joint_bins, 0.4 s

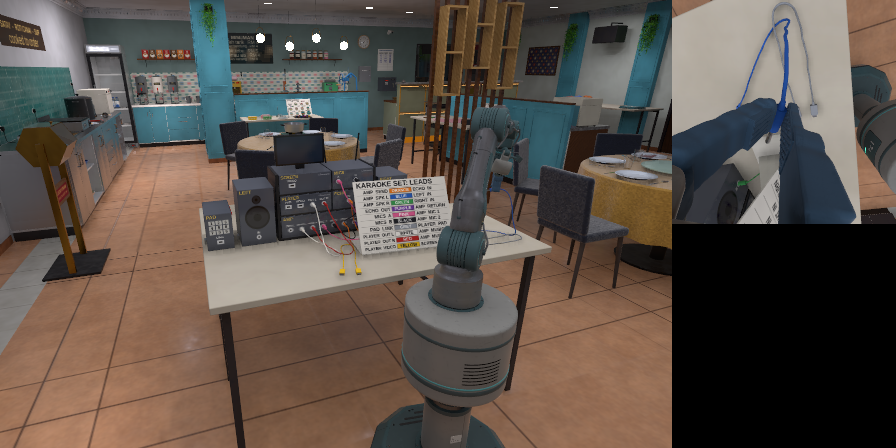R joints 42 26 79 3 74 -108, 482 -386 1034, 6 2 -100, -91 42 -4, 10. Torso joints 67. Base. Camera -1010 593 1511, 92 -18 -36, -19 -98 -1

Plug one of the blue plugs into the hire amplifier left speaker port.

135 111 142 130 133 121 0 128 128 128 128
